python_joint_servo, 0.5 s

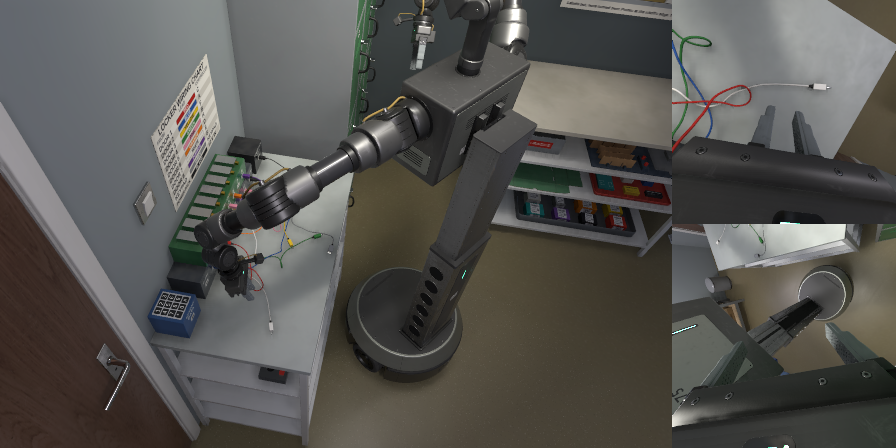R joints -38 141 51 134 -26 43 156, 317 -140 480, -34 44 -83, 59 -59 -55, 110. L joints 51 89 -99 72 -57 23 -55, 176 696 104, -19 -23 -95, -76 65 0, 26. Torso joints 930. Base. Camera -506 1051 1348, 44 -46 -77, -68 -73 5
right.servo_j([-0.669, 2.470, 0.893, 2.342, -0.447, 0.748, 2.715])
right.gripper.move(0.110)
left.servo_j([0.883, 1.548, -1.734, 1.265, -0.997, 0.401, -0.967])
left.gripper.move(0.026)
torso.move(0.930)
base.move(0.000, 0.000, 0.000)

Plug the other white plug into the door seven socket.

left.servo_j([0.764, 1.615, -1.779, 1.548, -0.820, 0.012, -1.727])
